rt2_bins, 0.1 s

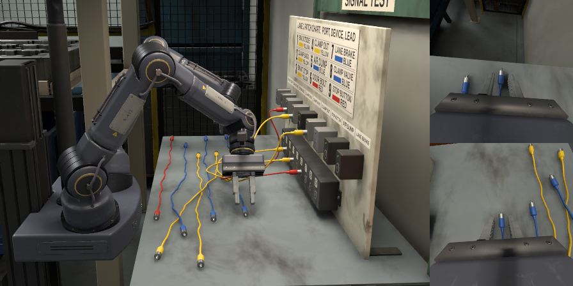R 483 -234 37, 0 -65 -76, -100 -1 1, 30. L 479 483 38, -1 64 -77, 100 1 0, 29. Base. Camera 361 -1406 532, 4 96 -28, 100 -4 0

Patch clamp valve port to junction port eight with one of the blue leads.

0 128 127 123 128 128 128 187 128 128 123 128 128 128 187 128 128 128
